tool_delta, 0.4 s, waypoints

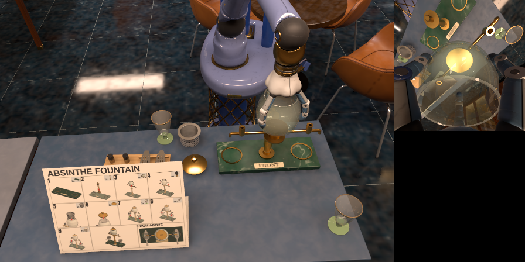R 195 686 690, 0 100 0, 20 0 -98, 114, tips 0 -66 147, 56 32 147, -56 32 147. Base. Camera 1065, -4 74 68, 100 5 0

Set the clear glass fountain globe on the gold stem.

R514458474500500500485t500530499i460477494m541479494 B500500500
